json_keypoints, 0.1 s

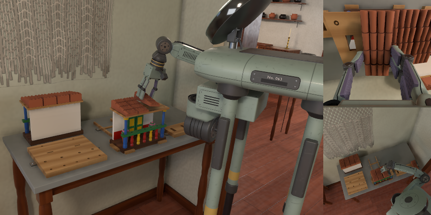R 562 -120 214, 25 9 -96, 34 93 17, 55. Base. Camera -108 941 590, 45 -83 -33, -86 -50 7
{"arm": {"points": [532.1, -130.8, 329.4, 549.7, -154.9, 207.2, 575.1, -85.2, 220.3]}, "base": [0.0, 0.0, 0.000]}

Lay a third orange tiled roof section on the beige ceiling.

{"arm": {"points": [531.1, -132.0, 321.3, 551.1, -150.9, 199.9, 573.3, -90.1, 211.9]}}
